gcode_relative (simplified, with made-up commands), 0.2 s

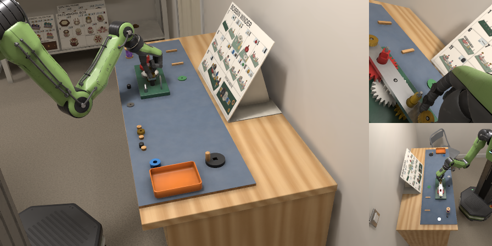R 541 -215 77, -1 -1 -100, 98 -21 -1, 1, tips 4 35 124, 27 57 126, 6 44 70, -10 42 61. Base. Camera -373 -1304 780, 58 60 -55, 68 -73 -6

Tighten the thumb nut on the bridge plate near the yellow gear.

G91 G1 X0.0 Y0.0 Z0.0 A0.0 B0.0 C0.0 S0.0
M100 (thumb) 0.9 -0.3 -1.2
M100 (index) -1.2 -0.2 -0.1
